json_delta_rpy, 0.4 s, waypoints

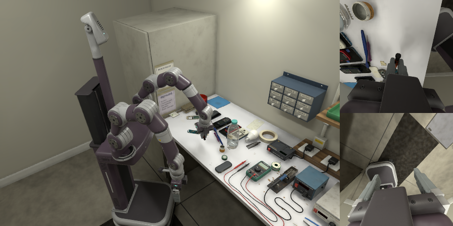R 367 -272 28, 0 0 -100, 0 -100 0, 94. L 459 127 76, -9 24 -97, -92 -39 -2, 11. Camera 563 -998 1030, -22 80 -56, 97 20 -9

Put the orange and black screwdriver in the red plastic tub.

{"right": {"position": {"x": -0.1, "y": 0.0, "z": 0.0}}, "left": {"position": {"x": -3.4, "y": 69.2, "z": 51.0}, "rotation": {"roll": 1.7, "pitch": -13.4, "yaw": 20.4}, "grip": 0.00}}
